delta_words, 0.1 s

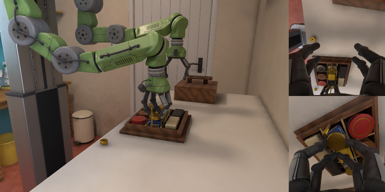R 53 263 722, 7 99 9, -76 -1 66, 36, tips 18 -26 146, 18 26 146, -18 5 146, -18 -6 145. L 157 168 1002, 0 100 0, 96 0 -28, 79, tips 19 48 146, 18 -48 147, -18 -48 147, -18 48 146. Base. Camera 333, 0 26 97, 100 0 0

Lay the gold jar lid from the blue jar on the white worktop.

R left 3 up 1 away 2 ccw 9 close 15t500516495i500478492m500480489r500521489 L right 0 open 1t500500500i500500500m500500500 B500500500
